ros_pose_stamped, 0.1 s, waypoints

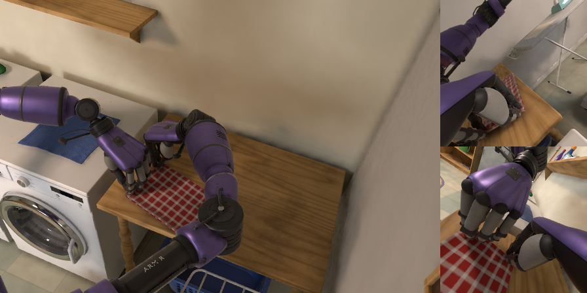R 904 -190 40, -1 7 -100, 20 98 7, 0, tips 27 70 218, 36 91 221, 7 88 218, -22 88 213, -48 91 191. L 738 -153 42, -3 -15 -99, 20 97 -15, 0, tips 26 -68 218, 36 -90 220, 7 -89 219, -22 -88 213, -48 -91 191. Camera -43 -713 1222, 68 19 -70, 36 -93 9
right_pose: {position: {x: 0.9041, y: -0.1897, z: 0.0404}, orientation: {x: -0.100, y: -0.994, z: -0.034, w: 0.007}}
right_gripper: {position: 0.0000}
right_thumb: {thumb_x: 0.0272, thumb_y: 0.0697, thumb_z: 0.2175}
right_index: {index_x: 0.0365, index_y: 0.0914, index_z: 0.2207}
right_middle: {middle_x: 0.0066, middle_y: 0.0880, middle_z: 0.2185}
right_ring: {ring_x: -0.0221, ring_y: 0.0878, ring_z: 0.2127}
right_little: {little_x: -0.0482, little_y: 0.0914, little_z: 0.1914}
left_pose: {position: {x: 0.7382, y: -0.1535, z: 0.0424}, orientation: {x: -0.101, y: -0.992, z: 0.076, w: 0.008}}
left_gripper: {position: 0.0000}
left_thumb: {thumb_x: 0.0264, thumb_y: -0.0675, thumb_z: 0.2176}
left_index: {index_x: 0.0362, index_y: -0.0902, index_z: 0.2203}
left_middle: {middle_x: 0.0072, middle_y: -0.0886, middle_z: 0.2193}
left_ring: {ring_x: -0.0218, ring_y: -0.0882, ring_z: 0.2129}
left_little: {little_x: -0.0484, little_y: -0.0915, little_z: 0.1914}

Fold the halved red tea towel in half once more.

right_pose: {position: {x: 0.9214, y: -0.1715, z: 0.0353}, orientation: {x: -0.096, y: -0.995, z: -0.034, w: -0.003}}
right_thumb: {thumb_x: 0.0286, thumb_y: 0.0932, thumb_z: 0.2091}
right_index: {index_x: 0.0350, index_y: 0.0742, index_z: 0.2143}
right_middle: {middle_x: 0.0070, middle_y: 0.0837, middle_z: 0.2164}
right_ring: {ring_x: -0.0220, ring_y: 0.0885, ring_z: 0.2126}
left_pose: {position: {x: 0.7544, y: -0.1368, z: 0.0361}, orientation: {x: -0.099, y: -0.993, z: 0.070, w: 0.008}}
left_thumb: {thumb_x: 0.0287, thumb_y: -0.0933, thumb_z: 0.2083}
left_index: {index_x: 0.0349, index_y: -0.0742, index_z: 0.2142}
left_middle: {middle_x: 0.0078, middle_y: -0.0810, middle_z: 0.2155}
left_little: {little_x: -0.0477, little_y: -0.0924, little_z: 0.1913}
